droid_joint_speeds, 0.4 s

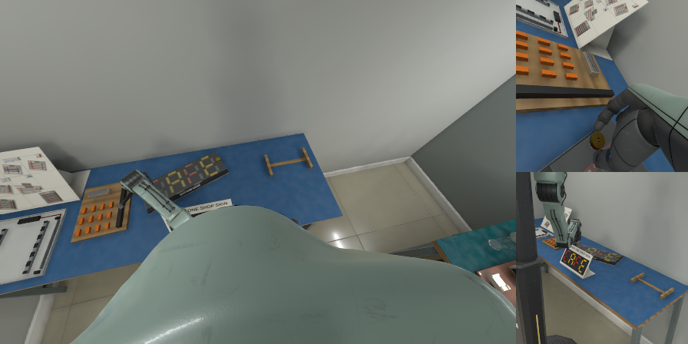R joints -39 27 72 4 -62 -6, 589 455 53, 0 1 -100, 72 70 1, 15, tips 11 33 148, 30 79 150, 8 54 83, -13 51 75. Torso joints 698. Base. Camera 95 -18 863, 50 -14 -86, -26 -96 0

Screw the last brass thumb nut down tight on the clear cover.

[0.00, 0.00, 0.00, 0.00, 0.00, 0.00, 1.00, 0.009, 0.029, -0.001, -0.004, -0.029, -0.004, 0.000, 0.000, 0.000, 0.000, 0.000, 0.000, 0.000, 0.000, 0.000, 0.000]
